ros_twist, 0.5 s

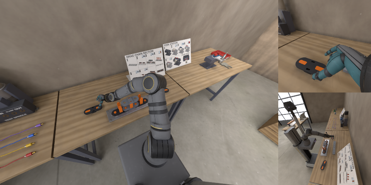R 535 234 75, -1 66 -75, 100 1 0, 48, tips 13 -3 104, 13 81 105, 5 36 62. Base. Head -26 49. Camera 11 125 686, 59 -29 -75, -44 -90 0

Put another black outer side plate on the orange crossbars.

twist: {linear: {x: 0.009, y: 0.038, z: -0.037}, angular: {x: -0.02, y: 0.00, z: 0.01}}
gripper: {position: 0.049}
thumb: {thumb_x: 0.000, thumb_y: 0.000, thumb_z: 0.000}
index: {index_x: 0.000, index_y: 0.000, index_z: 0.000}
middle: {middle_x: 0.000, middle_y: 0.000, middle_z: 0.000}
cmd_vel: {linear: {x: 0.000, y: 0.000}, angular: {z: 0.000}}
head: {pan: 0.00, tilt: 0.00}
